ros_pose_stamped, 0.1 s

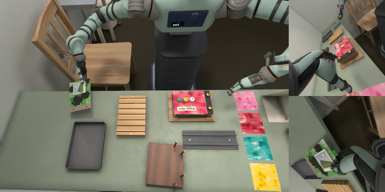R 404 -540 72, 97 24 -7, -7 0 -100, 1, tips 13 32 104, 19 47 105, 5 45 105. L 506 211 163, 0 1 -100, -28 96 1, 81, tips 12 11 103, 20 -88 105, 5 -90 105. Base. Camera 892 -164 883, -45 -6 -89, -2 100 -5
right_pose: {position: {x: 0.4037, y: -0.5405, z: 0.0717}, orientation: {x: -0.571, y: 0.456, z: -0.416, w: 0.541}}
right_gripper: {position: 0.0013}
right_thumb: {thumb_x: 0.0132, thumb_y: 0.0324, thumb_z: 0.1041}
right_index: {index_x: 0.0193, index_y: 0.0475, index_z: 0.1051}
right_middle: {middle_x: 0.0049, middle_y: 0.0451, middle_z: 0.1054}
left_pose: {position: {x: 0.5057, y: 0.2106, z: 0.1631}, orientation: {x: 0.139, y: -0.990, z: -0.005, w: 0.001}}
left_gripper: {position: 0.0806}
left_thumb: {thumb_x: 0.0123, thumb_y: 0.0107, thumb_z: 0.1030}
left_index: {index_x: 0.0200, index_y: -0.0880, index_z: 0.1047}
left_middle: {middle_x: 0.0053, middle_y: -0.0897, middle_z: 0.1053}
base: {forward: 0.0000, left: 0.0000, turn_left: 0.000}

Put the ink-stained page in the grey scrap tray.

right_pose: {position: {x: 0.4082, y: -0.5390, z: 0.0879}, orientation: {x: -0.573, y: 0.457, z: -0.413, w: 0.541}}
right_gripper: {position: 0.0000}
right_thumb: {thumb_x: 0.0148, thumb_y: 0.0479, thumb_z: 0.0978}
right_index: {index_x: 0.0190, index_y: 0.0404, index_z: 0.1025}
right_middle: {middle_x: 0.0044, middle_y: 0.0367, middle_z: 0.1010}
left_pose: {position: {x: 0.5056, y: 0.2109, z: 0.1631}, orientation: {x: 0.139, y: -0.990, z: -0.004, w: 0.001}}
left_thumb: {thumb_x: 0.0123, thumb_y: 0.0103, thumb_z: 0.1033}
left_index: {index_x: 0.0200, index_y: -0.0895, index_z: 0.1046}
left_middle: {middle_x: 0.0052, middle_y: -0.0895, middle_z: 0.1052}
base: {forward: 0.0000, left: 0.0001, turn_left: 0.000}
